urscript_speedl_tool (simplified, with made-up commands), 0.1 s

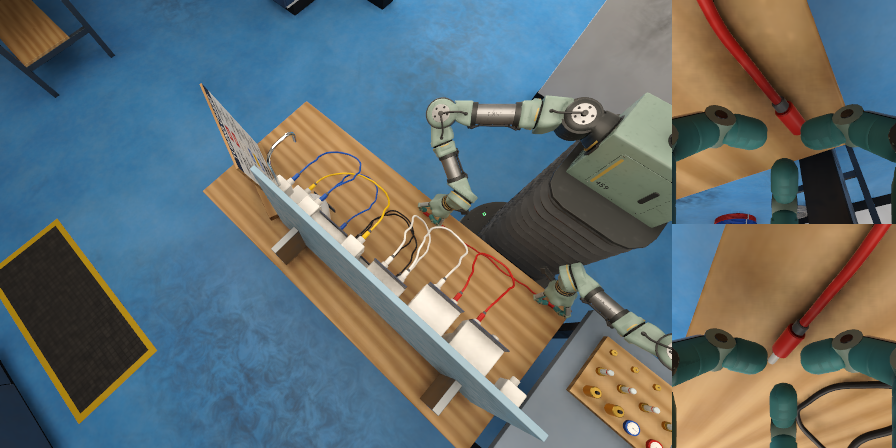R 305 1271 485, -26 95 15, -66 -6 -75, 24, tips 0 -20 132, 17 10 133, -18 10 133. L 710 1272 121, 18 95 -24, 66 7 75, 24, tips 0 20 133, 17 -10 133, -17 -10 133. Base. Camera 1301, -5 94 33, 100 5 0

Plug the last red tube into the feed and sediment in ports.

right: speedl(in_tool([0.011, -0.011, 0.048, 0.00, 0.00, 0.00]), a=5)
right: rq_move(212)
right: set_thumb([0.000, 0.000, 0.000])
right: set_index([0.000, 0.000, 0.000])
right: set_middle([0.000, 0.000, 0.000])
left: speedl(in_tool([0.014, 0.001, 0.052, 0.00, 0.00, 0.00]), a=5)
left: rq_move(211)
left: set_thumb([0.000, 0.000, 0.000])
left: set_index([0.000, 0.000, 0.000])
left: set_middle([0.000, 0.000, 0.000])
set_base([0.000, 0.000, 0.00])
